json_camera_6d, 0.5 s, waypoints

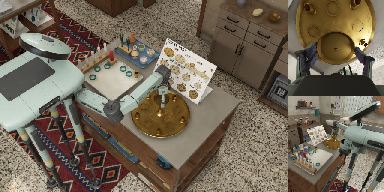R 111 19 1820, 0 63 77, 10 77 -63, 101. Base. Camera 2377, 1 -63 -78
{"arm": {"position": [0.111, 0.019, 1.820], "rotation": [0.995, -0.077, 0.068, 0.103, 0.771, -0.629], "gripper": 0.101}, "base": [0.000, 0.000, 0.000]}

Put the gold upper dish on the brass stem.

{"arm": {"position": [0.110, 0.024, 1.826], "rotation": [0.995, -0.077, 0.068, 0.103, 0.771, -0.629], "gripper": 0.092}, "base": [0.000, 0.000, 0.000]}
